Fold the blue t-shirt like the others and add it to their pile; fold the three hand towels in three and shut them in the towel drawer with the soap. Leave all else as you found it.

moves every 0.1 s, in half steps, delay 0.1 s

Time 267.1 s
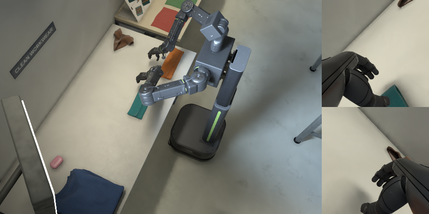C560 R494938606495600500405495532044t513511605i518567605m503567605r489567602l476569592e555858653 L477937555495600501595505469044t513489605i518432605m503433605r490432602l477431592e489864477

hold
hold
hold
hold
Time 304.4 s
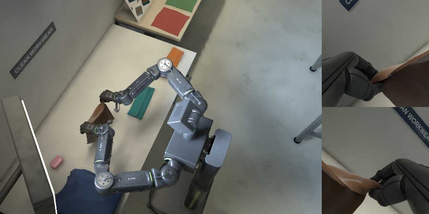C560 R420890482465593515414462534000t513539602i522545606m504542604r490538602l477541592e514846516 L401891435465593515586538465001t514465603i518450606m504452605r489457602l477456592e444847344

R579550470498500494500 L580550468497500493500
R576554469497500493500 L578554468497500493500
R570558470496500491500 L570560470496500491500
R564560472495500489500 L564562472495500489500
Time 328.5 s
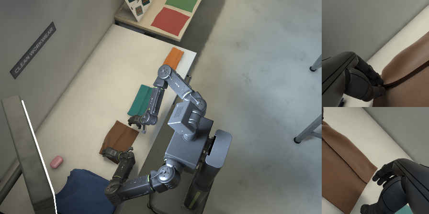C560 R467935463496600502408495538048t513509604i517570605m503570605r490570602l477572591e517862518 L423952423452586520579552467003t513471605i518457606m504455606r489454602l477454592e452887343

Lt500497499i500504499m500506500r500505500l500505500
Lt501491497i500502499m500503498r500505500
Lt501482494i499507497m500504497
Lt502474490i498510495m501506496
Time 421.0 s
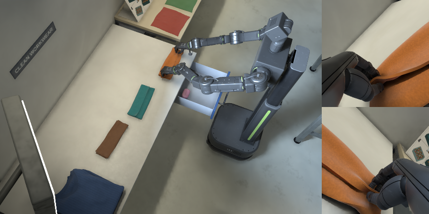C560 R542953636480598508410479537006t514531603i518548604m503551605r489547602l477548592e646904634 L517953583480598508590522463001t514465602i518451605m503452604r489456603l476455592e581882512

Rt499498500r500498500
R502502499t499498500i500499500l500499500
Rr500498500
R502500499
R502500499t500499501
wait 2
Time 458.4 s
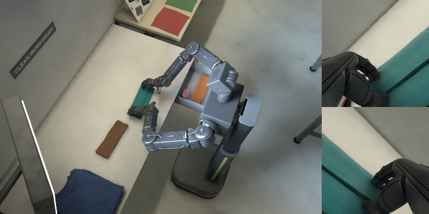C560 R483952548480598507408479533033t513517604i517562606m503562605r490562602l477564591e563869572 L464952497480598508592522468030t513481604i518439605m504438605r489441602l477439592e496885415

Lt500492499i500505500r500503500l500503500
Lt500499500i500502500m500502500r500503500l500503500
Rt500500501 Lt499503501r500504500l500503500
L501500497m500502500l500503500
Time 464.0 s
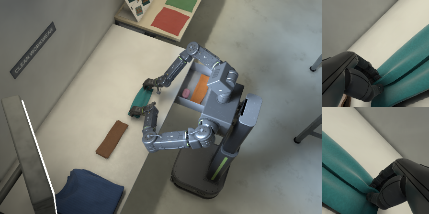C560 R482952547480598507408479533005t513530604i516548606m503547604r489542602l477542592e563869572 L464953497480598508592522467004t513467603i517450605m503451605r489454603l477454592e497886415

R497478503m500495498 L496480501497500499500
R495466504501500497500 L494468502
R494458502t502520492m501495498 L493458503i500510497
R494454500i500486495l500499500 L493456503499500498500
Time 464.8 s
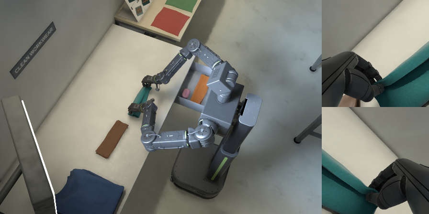C560 R481944548481598507408480533004t513530604i517546606m504546605r489541602l477541592e564864573 L462945498481598507592520467003t513467603i518451605m503452605r489455602l477454592e495882415

Rt502522491i500486494l500499500 Lr500501500
Ri500485494m500494497 Ll500501500
Rr501499500
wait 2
R503502497 L501502497
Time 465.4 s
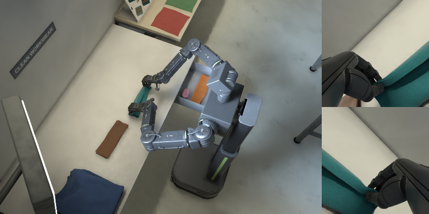C560 R481943549481598507408480533004t513530605i518546606m503545605r490540603l477541592e564863573 L462944498482598506592520467003t513467603i517451605m503452605r489455602l477455592e495881415

R503508497499500498500r500499499e491496495 L501508497499500498500
R505520496498498494500 L505520496498500494500e501502508
R505528496499498492500 L507528497497500493500t502483493
R507534495498500490500 L507534495496500491500
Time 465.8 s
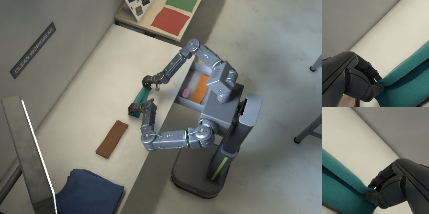C560 R481945548483598506407482532003t513530605i518546606m503545605r490539602l477541592e563863573 L463946498483598506593518467003t513467603i517451605m503452604r489455602l477455592e495882415

R506536493496500491500 L507534495498500490500m500505498
R507530495497500493500 L507528495499500492500r500501500
R505520496498500494500 L507520495
L505512496499500496500
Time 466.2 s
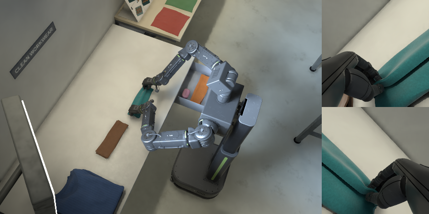C560 R482950548487599505406486532003t513530605i518546606m503545605r490539602l477541592e561865571 L463951497487599505593513467003t513467603i517451605m503452604r489455602l477455592e495883416

R503504497
hold
R502502499
hold
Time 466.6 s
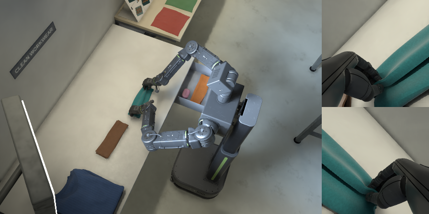C560 R482952547489599504406488532003t513530605i518546606m503545605r490539602l477541592e561866571 L464952497489599504594512467003t513467603i517451605m503452604r489456603l477455592e496884416

hold
Ri499487495m501495498
Rt501513495i499494497m501501499r499506501l498506501 Lt501492496i500504498m501500499r500495500l499495500
Rt500497499i499508500m500511501r499513501l498514501 Lt500507500i500494500m500491500r500489500l498488501
Rt499488500i499516500m500515500r499521500l499520501 Lt499516501i500488501m500487501r501486500l500483500
Rt499486500i500515499m500515500r500516500l501516499 Lt499517502i500487501m500487501l500489500
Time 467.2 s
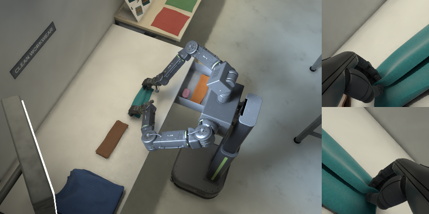C560 R482952548489599504406488532010t513529604i518550606m504551605r489548603l475550593e561866571 L464952497489599504594512467010t513470603i517448605m503447604r489449603l476447593e496884416

Rt499488500i500511499m500511500r501509499l502510499 Lt499514501i501489500m500490501r500491500l501493499
Rt500495500i500504499m500504500r501505499l502505499 Lt500505500i501492499m500493500l501496499
Rt500499500 Lt500502500i501495500
Ri500499500m500499500r500502500 Lm500501500
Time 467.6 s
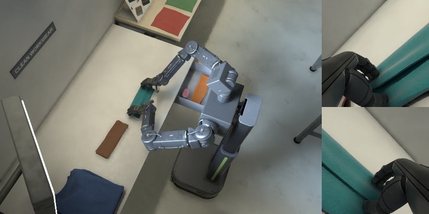C560 R482952548489599504406488532035t513516604i518563605m504563605r489562602l477563592e561866571 L464952497489599504594512467036t512484604i518435605m503435605r489438603l477437592e496884416

R502500499 Lt500497500m501500500r500502499l500502500
L502500499t501489499i499505500m500502500
R502502499 L502502499t502481496i499510499m500504499r500502500
R501502497 Lt502479494i499512498m500506499
R501504497 L501502497t501488496m500505499r500503500l500503500
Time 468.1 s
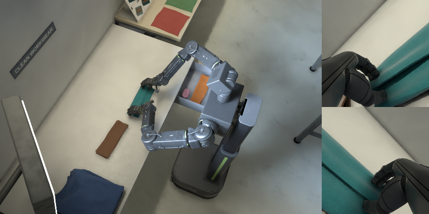C560 R482952548489599504406488533034t513516604i518562605m504563605r489563602l477564592e561866571 L464952497489599504594512467025t513475603i518438605m503437605r489439602l477438592e496884416

L501502497t500499500i500503500m500503500r500504500l500504500
Lt499505502i500500501r500504500l500504500
Lt499506503i500499501r500503500l500503500
R500500500m500499500 Lt499505502r500503500l500502500
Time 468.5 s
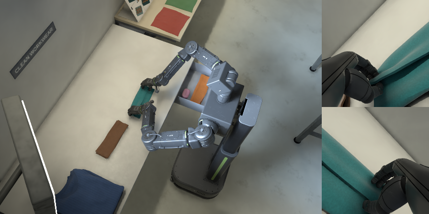C560 R482953547489599504406488533034t512516604i518562605m504563605r489563602l477564592e561866570 L464953497489599504594512467011t514466601i517444605m503441604r489443602l477442592e496884416

Lt499504501l500502500
Lt500503501m500500501r500502500l500502500
Rt500500501i500500501 Li500499500
Rm500500501 Lt500503501
hold
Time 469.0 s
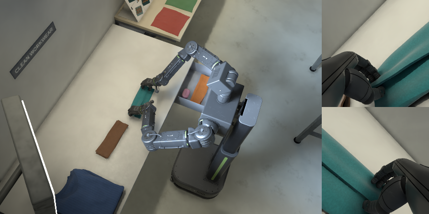C560 R482953548489599504406488532034t512516605i518562606m504562605r489563602l477564592e561866570 L464953497489599504594512467017t513472603i517443605m503442605r489446602l477445592e496884416

Rt501496500i500505500m500505500r500504500l500505500 Lt500503501i500498501r500499500l500499500
R502502499499500498500t501488500i500512500m499512500r500510500l500510500 Lt499509501i500493501m500495500r500493501l500493501
R502502499499500496500t501485499i500514499m499514499r500510500l500510500 L500500500499500496500t499517501i500488500m500488500r500488501l500486501
R502500499498500494500t500485499i500512499m500512500 L500500500498498494500t500520500i500486500m500486500r500484500l500485500
R502500499497500493500t500488498i500508498m500508499 L500500500497498493500t500518500i500490500r500486499l501490499
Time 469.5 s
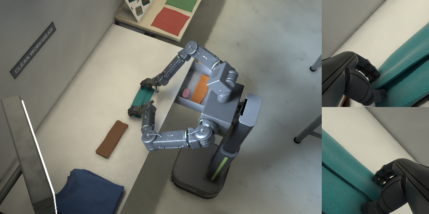C560 R482953548489599504406489533049t513510605i518572606m503572605r489571602l477574592e560866570 L464953497489599504594511467030t513479604i517437606m503437605r489440603l477437593e496884416

Rt500492499i500500499m500501500 Lt500515499
R501502497498502494500t500504500i500496501r500497500l500497500 L502500499500500496500t500511499l500498500
Rt500517500i500491501m500495500 Lr500499500l500499500
Rt501525499i500489501m501493500r500498500 Ll500498500
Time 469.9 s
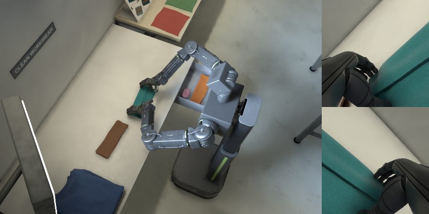C560 R482953548493600502406493533064t513501604i518576605m503577605r489573602l477574592e560865570 L464953497493600502594508467057t512497604i517427606m503427605r489426602l477427592e496884417

Rt501523498i500489500m501493500r500498500l499499500 L502500499500500500500t500496501i500501500m500501500r500504500l500501500
Rt501513498i500492499m500493499r500494500l500495500 Lt501485501i500506500m500504500r500506500l500504500
Rt500504499i500494499m500493499r500491500l500491500 Lt501476499i500510499m500506499
Rt499499501m500494500r500491500l500491500 Lt501479498i500509499m500506499r500503500l500503499
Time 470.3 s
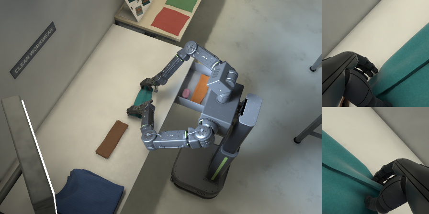C560 R482953547494600502406494534029t514525603i518564605m504570605r489569602l477570592e559865570 L464953497494600503594507467055t512496604i517429606m503428605r489430602l477428592e496884417

Rt499497501r500494500 Li500507499m500507499r500507500l500506500
Rt499497501r500496500l500496500 Lt500496499i500505499m500507500r500509500l500509500
R502498499m500498500r500497500l500497500 L501498497t500501500i500504500r500509500l500508500
Lt500502501m500504501r500506500l500506500
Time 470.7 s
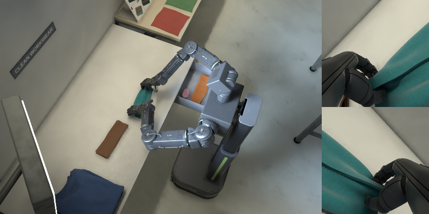C560 R482953547494600502406494534027t513524603i518561605m504564605r489560602l477561592e559865570 L464953497493600503594507467026t513476603i517439604m503437604r489437602l477436592e496884417

Rt500498500r500498500 Lt499503501r500504500l500504500
Rl500499500 Lm500502500r500503500
Rt500498501i500500501 Lm500502500r500503500l500503500
hold
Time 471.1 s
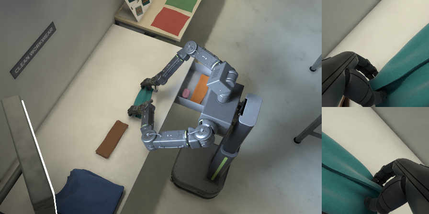C560 R482953548494600502406494534028t513521604i518561605m504563605r489557602l477559592e559865570 L464953497493600503594507467025t513479604i517441605m503441605r489445602l477443592e496884417

R502498499 L502498499
R501494497501498502500i500499500r500499500l500499500 L502494499t500501500r500501500
R503486497501498504500m500499501 L504486500501500502500
R505476496502498506500l500499500 L506478500501502504500t500501501
R510468494503500507500m500499500r500499500l500499500 L509468496502502506500t500501501
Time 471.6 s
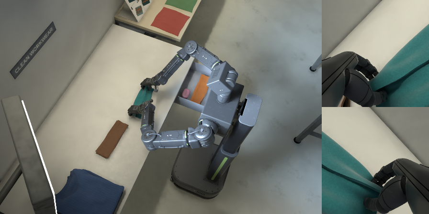C560 R482952547493600502406492533028t513521605i518561605m504562605r489556602l477558592e560865570 L464952497493600503594507467026t513480604i517441605m503442605r489446602l477444592e496883417

R512460493t500501500i500499500m500499500 L512464493502500506500l500501500
R518460491502500506500r500499500l500499500 L517462489m500501500r500501500
R520464492m500499500r500499500 L522462489501500504500i500501501
R522472491t500493500i500504500m500503500r500508500l500509500 L520468490t500505500i500495501m500494500r500490500l500489500
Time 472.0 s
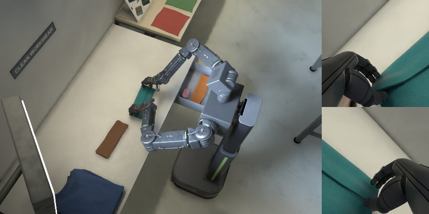C560 R484946547490599504406489533027t513521605i518560605m504561605r489555602l477557592e562863572 L466947496490599504594510467026t513481605i517441605m503442605r489447602l477445592e495882414

R519478493t500487500i500510500m500509500r500514500l500513500 L516478491t500510500i500489500m500489500r500484500l499486500
R512486493t500485500i500513500m500512500l500516500 L512486493t500513500i500487500m500488500l499483500
Rr500510500 Lm500490500r500490500l500489500
Rr500506500 Lr500493500
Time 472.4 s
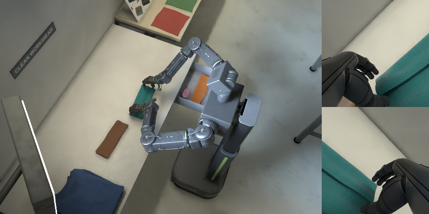C560 R486943546489599504406488533050t513509605i518571606m504571605r489568602l477573592e565861574 L468943495489599504594511467048t513491605i517430605m503431605r489432602l476428592e494881412

Rr500504500 L502498499
hold
Ll500498499
hold
R506500498501500502500t500506500i500495500m500494500r500494500l500496500 L506500498501500502500t500494500i500505500m500506500r500505500l500503499
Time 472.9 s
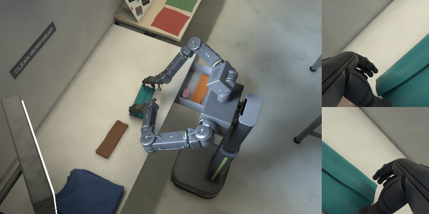C560 R486943545489599504406488533056t513505605i518573605m504573605r489573602l477575592e565861574 L468943495490599504594511467055t513494605i517427606m503427605r489426602l477427592e494880412

R511500496t500511500i500489500m500489500r500490500l500490500e500500500 L511500496t500490500i500510500m500510500r500511500l500508499
R520504492502500506500t500505500i500498500m500499500r500495500l500495499e503504501 L521506494501500504500t500495500i500502500m500501500r500506500l500504499
R530512488503500507500t499500500i500499500m500499500l499504499e510512504 L530512490503500507500t500500499i500501500m500501500r500501500l499498500e504508499
R535522486504500509500t500503500i500497500m500497500r500497500l499502499 L539522489502500510500t500497500i500503500m500504500r500502500l499502500
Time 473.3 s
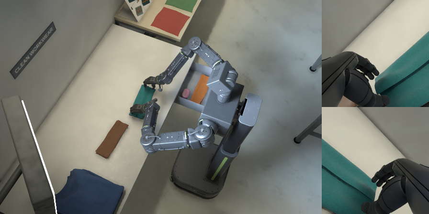C560 R488943545487599505406487533042t513513605i518567606m504567605r489566602l477567592e565861574 L470944495488599505594513467042t513487605i517433606m503432605r489434602l477433592e494881411

R535530486504500511500t500506499i500494499m500496499r500497500l500496500 L540532488503500512500t500493499i500506499m500504499l500504500
R530536488504500509500t500501500i500498500m500498500r500498500l500500499 L534538493504500511500t500499500i500502500m500501500r500502500l500501500
R518538491503500507500t500502500i500499500m500499500r500499500l500498500 L524540495503500507500t500498500i500502500m500501500r500502500l500501500
R511536496t501509499i500495500m500497500l500498500 L514536497t501491499i500505500m500504500
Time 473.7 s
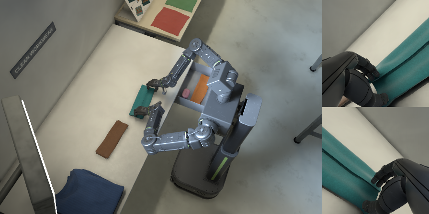C560 R493948543482598507407481532037t513515604i518563605m504564605r489564602l477568592e568865575 L475948493482598506593519467036t513484604i517437605m503435605r489436602l477434592e496884411

R506528498t500501500i500499500m500498500l500498500 L507528495t500498500i500502500m500501500
R504518499l500498500 L505520496t500502500i500499500m500501500
L503510497m500499500
hold
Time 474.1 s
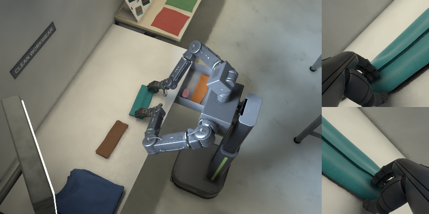C560 R494953543481598507407480532033t513517604i518562605m504562605r489563602l477565592e568869575 L476953493481598507592520467032t513482604i517439605m503438605r489437603l477435592e497887411

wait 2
R501500497
R499502498 L501500497
L501502497
R500502500
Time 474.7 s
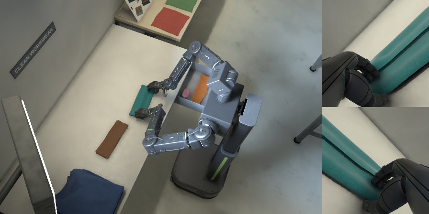C560 R493953543481598507407480532034t513516604i518563605m504562605r489563602l477565592e568870574 L476953493481598507592520467034t513484604i517438605m503437605r489437603l477435592e498888411

R502502499 L500504500
R502502499
R502504499 L500504500
hold
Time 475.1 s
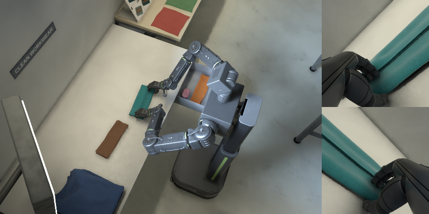C560 R493954543481598507407480532034t513516604i518563605m504562605r489563602l477565592e568870574 L476954493481598507592520467034t513484604i517438605m503437605r489437603l477435592e498888411

Lt500499501
L500502500
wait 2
Rt500501500i500497500m500497500r500497500l500498500 Lt500496500i500503500m500502500r500504500l500503500
Rt500504500i500495500m500495500r500495500l500496500 Lt500494500i500505500m500504500r500506500l500505500
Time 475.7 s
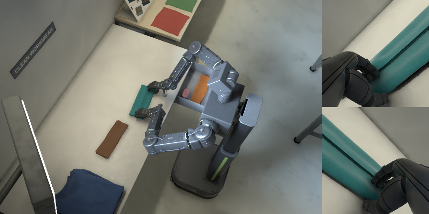C560 R493954543481598507407480532033t513517604i518563605m504562605r489563602l477565592e568870574 L476954493482598507592520467034t512484605i517438605m503437605r489437603l477435592e498888412

Ri500495500m500495500r500495500l500496500 Li500505500m500504500r500506500l500505500
R500502500i500495500m500496500r500496500l500496500 L501502497t500495500i500504500m500504500l500504500
Rt500503500l500496500 Lt501496499m500501500r500504500l500505500
Rt500502500m500499500r500496500l500495500 Lt501488497i500506499m500502500r500504500l500505500
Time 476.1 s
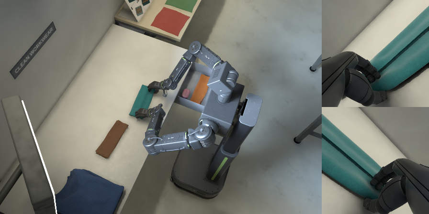C560 R493954543481598507407480532026t513520604i518558605m504557605r489558602l477560592e568870574 L476954493481598507592520467025t512479605i517442606m503441605r489444603l477441592e498888412

Rt501511498i500494498m500497499r500494500l500493500 Lt502481494i500510497m500505499l500504500
Rt502518495i500490497m500494498r500494500 L502500499t502482494i500511497l500503500
Rt502520494i500489497m500493498l500496500 Lt501490497i500507498m500504499r500502500l500502500
Rt501511496i500493498r500497500l500497500 Lt500498500i500504499m500502500r500503500l500502500
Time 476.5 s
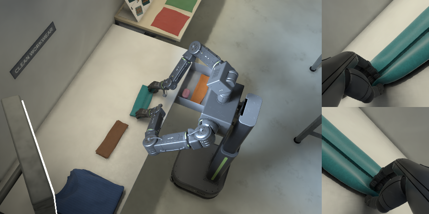C560 R493954543481598507407480532012t514529603i518551604m504554604r489552602l477553592e568870574 L476954493481598507592520467007t514465601i518448604m503445605r489447603l477446592e498888411

Rt500502500i499497500r500497500 Lt500501501i500503500m500501500l500502500
Rt499499501i499498500m500499500r500497500l500497500 Lt499502501l500502500
Rt499498501r500497500 Lt499503501i500502500r500502499
Rt499497501i500499500m500499501l500498500 Ll500502500
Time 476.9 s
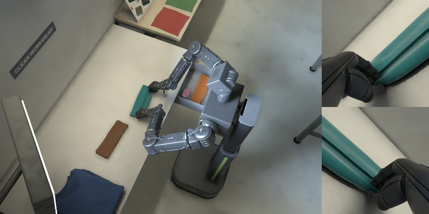C560 R493954543481598507407480532005t514533602i517549604m504551604r489549602l477550592e568870574 L476954493481598507592520467008t514467602i518448605m503445605r489450603l476448592e498888411

Rt500501500i500498500m500498500 Lt500499500i500503499m500501500
Rt501508497i500494498m500497499l500499500 Lt500492497i500506498m500503499r500501500
Rt502515494i500491497m500495498r500498500l500499500 Lt501485494i499510497m500505499
Rl500499500 L502502499t501485494
R501502497l500499500 Lm500504499r500501500
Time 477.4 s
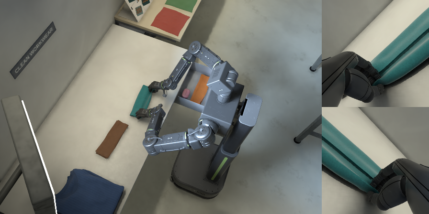C560 R493954543481598507407480532003t514533602i518548604m504549604r489546603l477548592e568870574 L476954493481598507592520467005t513466602i517449605m503447604r489451602l476450592e498888411

Rt501513495i499491497m500495499l500499500 Li500510497m500504499l500501500
Rr500499499l500499500 Lt502486494i500511496m500505498r500502500
Ri499490497r500498499l500498500 L499502498
Rt501514494m500495498 Ll500501500
Ri500489496r500498500 Li500511496
Rm500494498l500499500
Rt502515494
hold
Rr500499500l500499500 Lr500501500
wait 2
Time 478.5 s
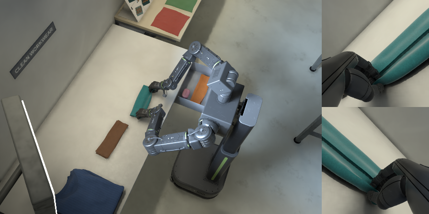C560 R493954543481598507407480532002t513533603i518547605m503548605r489543603l477544592e568871574 L476954493481598507592520467004t514466602i518449605m503449604r489453602l476452592e498888411

R500494500 L500496500
R500486500500502500500 L500486500
R498468501 L496470500500502500500
R494450502500504500500i499489496m501495498r500499500 L492452501500504500500
R493432503497506499500t501515494 L488434503t501486494
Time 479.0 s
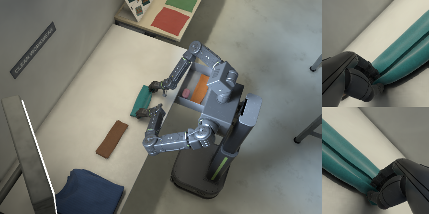C560 R493952543481598507408480533001t514534603i518547605m503547605r489543602l477544592e568870574 L476953493481598507592520467004t514465602i518449605m503449604r489453602l476452592e497888411

R488420503m501495498e500450511 L486424503500504500500e482458492
R485416506t501516494i500488496e499446509 L483418505e481454495
R481416507500502500500r500499500l500499500e499446507 L481414507e481452497
R480414508m500494498 L477412507500502500500e483452496
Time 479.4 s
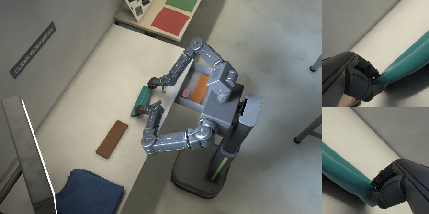C560 R491941544482598507408480535001t513534603i517547605m503546605r489542603l477544592e569863576 L474942494481598507592520465004t514465602i518449605m503449604r489453602l476452592e495882409

R480412510t501517493i498487495r500498500l500498500 L474410506e485452500
R478412509 L472412505e486452497
R478414509t501518492m501493497 L473414507e487454501
R477420507 L476424510e488450507
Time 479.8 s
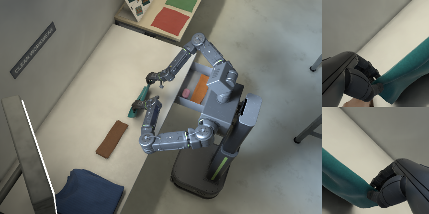C560 R488928545482598507409480536000t513534603i517547606m503546605r489540603l477542592e570854577 L470928495482598507591520465004t514465602i518449605m503449604r489453602l476452592e492874409

R479428506i500487495 L477432513e487442512
R483444505 L483448511e490446517
R488462503 L488462507e493456514
R494478500 L494476502e496472506
